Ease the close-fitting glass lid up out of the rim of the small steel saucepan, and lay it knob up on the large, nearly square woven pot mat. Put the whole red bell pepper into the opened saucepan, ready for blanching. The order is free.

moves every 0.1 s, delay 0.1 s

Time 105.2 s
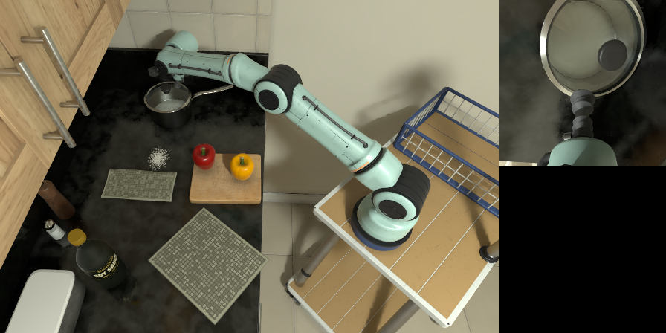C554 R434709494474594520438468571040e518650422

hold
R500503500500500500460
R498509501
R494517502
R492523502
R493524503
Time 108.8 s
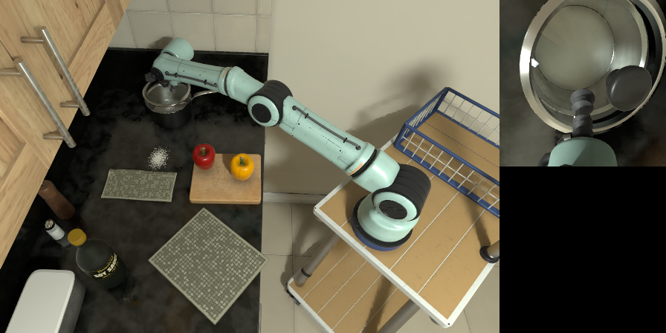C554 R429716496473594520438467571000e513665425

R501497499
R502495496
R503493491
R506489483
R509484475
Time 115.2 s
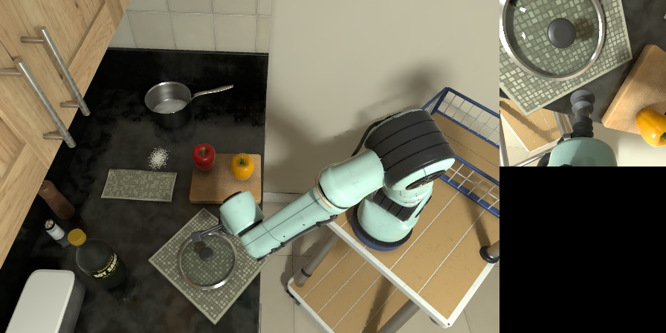C554 R480717357472594521438466571040e558602335

R494494550501500502500
R495494550502500501500
R495494550502500502500
R495494550
R495494550501500501500
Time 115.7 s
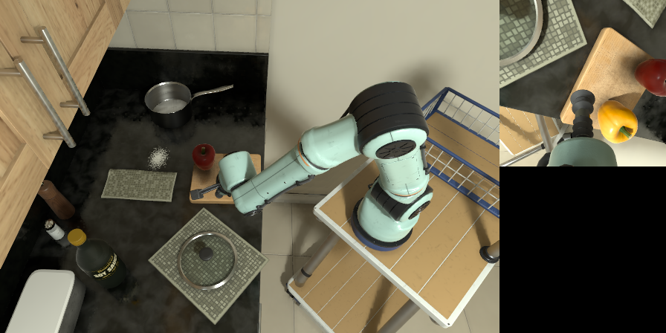C554 R477714385470593523439463570040e552600349

R495494549501500502500
R496494549501500502500
R496494549501500502500
R496495543
R497495535501500501500
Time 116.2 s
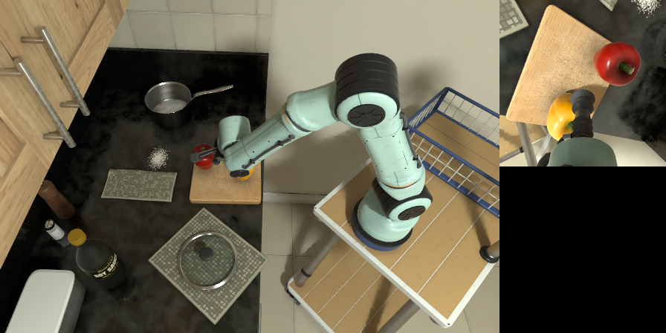C554 R473711413467591524440460569040e548600366

R499496523
R500497514
hold
hold
R501499500
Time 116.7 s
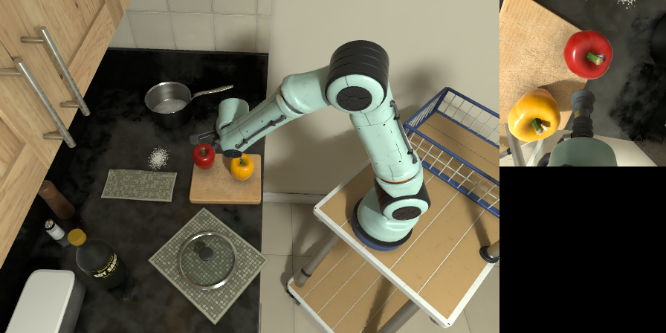C554 R472710425466591525440459569040e546601374

hold
R501500500500500500460
R500504500
R498510502
R495518504
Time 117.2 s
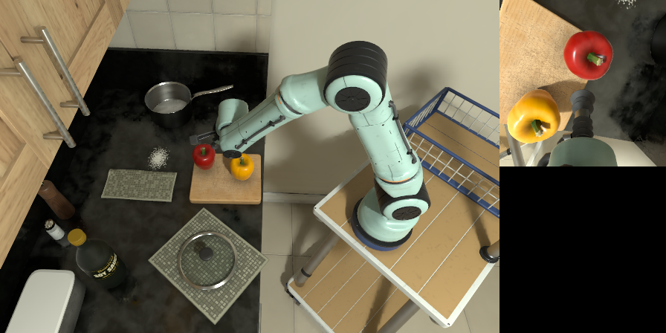C554 R471712425467591525440459569000e544602375

R493524505
R493525506
R494522506
R496515504
R498508503
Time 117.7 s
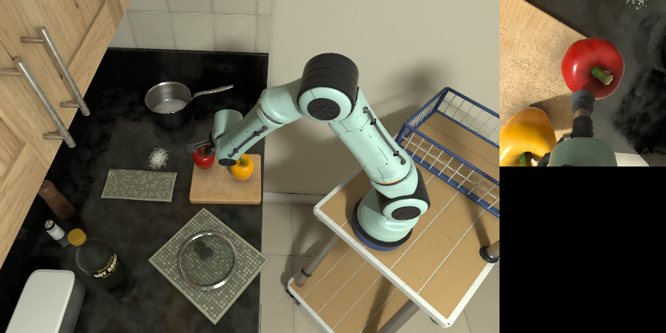C554 R467724428467591525440459569000e534609376

R499506502
R499505501
hold
hold
hold
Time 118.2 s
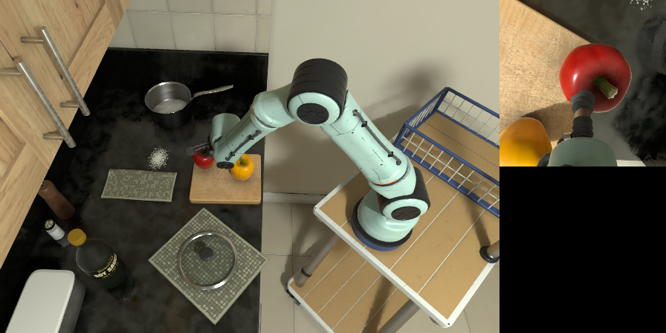C554 R466728429467591525440459569000e531612377

hold
R500495501
R500491501
R501484501
R500477502
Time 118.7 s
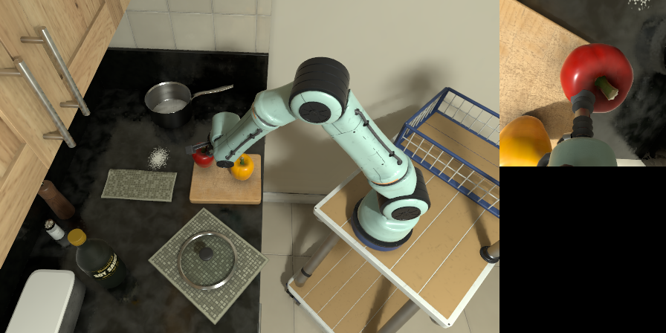C554 R466725429467591525440459569000e533610377

R497468508
R493462514
R490459520
R487460525
R483469533
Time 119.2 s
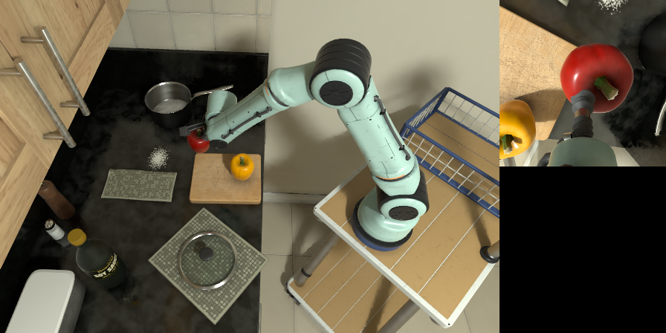C554 R462706436467591525440459569000e543604385

R479482540
R477492544
R476497545
R476500545
R477501545
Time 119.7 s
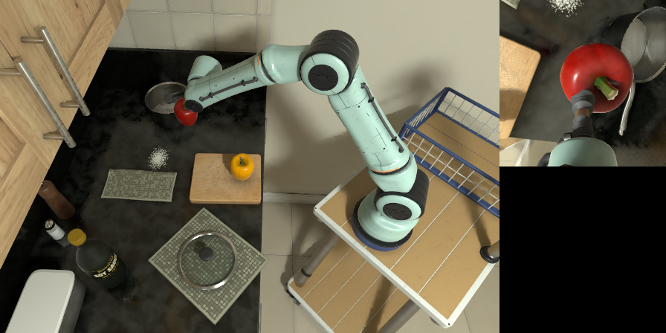C554 R451699456467591525440459569000e537611398

R477500545
R476500545
R476500544
R477500542
R481499536
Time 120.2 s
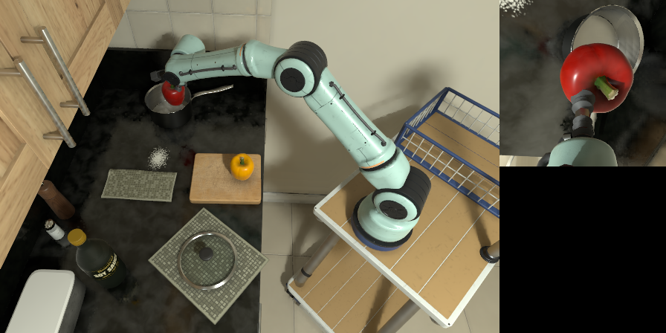C554 R436700484467591525440460569000e525635419

R485499529
R490499520501500501500
R495499512
R498498506
hold
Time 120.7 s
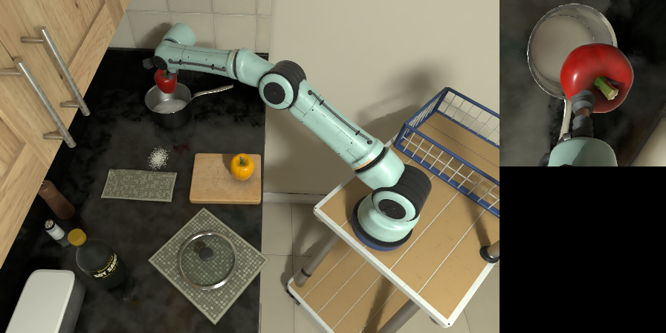C554 R429700496466591525440459569000e519649425

hold
hold
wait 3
R501499499
hold
hold
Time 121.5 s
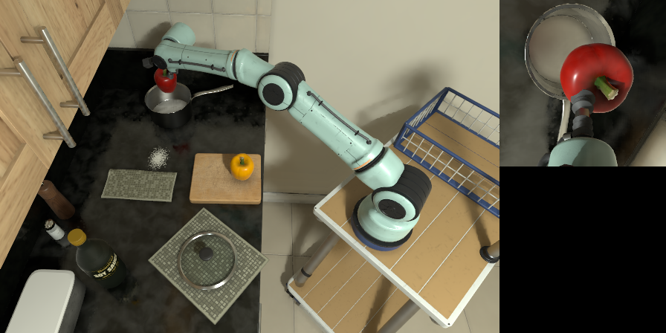C554 R429700496466591525440459569000e520649425

hold
R500504500
R500510501
R500521501
R500531501
R498539501
